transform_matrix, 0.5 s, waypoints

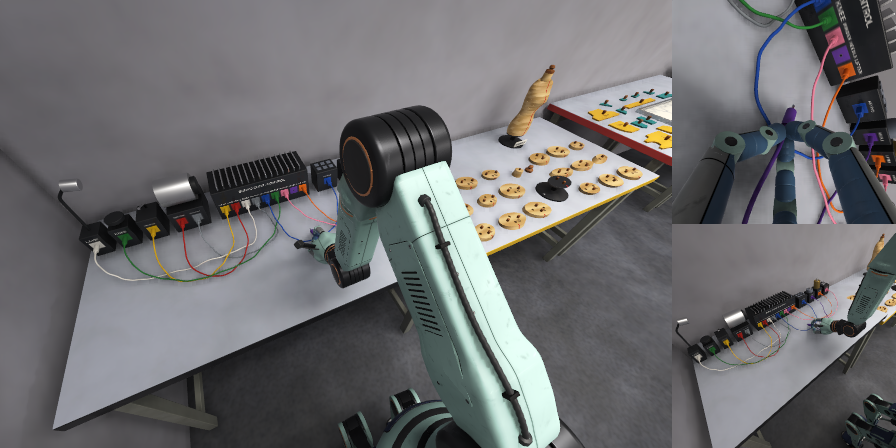R 555 47 33, 86 6 -51, 31 -85 43, 2, tips 0 -6 146, 8 5 147, -9 7 148. Base. Camera 47 181 681, 62 -24 -75, -37 -93 0
matrix: 0.406 0.314 0.858 0.555 0.527 -0.848 0.061 0.047 0.747 0.428 -0.510 0.033; gripper: 0.002; thumb: 0.000 -0.006 0.146; index: 0.008 0.005 0.147; middle: -0.009 0.007 0.148
base: 0.000 0.000 0.000

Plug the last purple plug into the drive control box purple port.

matrix: 0.348 0.280 0.895 0.557 0.525 -0.849 0.062 0.048 0.777 0.448 -0.442 0.045; gripper: 0.000; thumb: 0.000 -0.008 0.146; index: 0.007 0.005 0.147; middle: -0.006 0.003 0.146
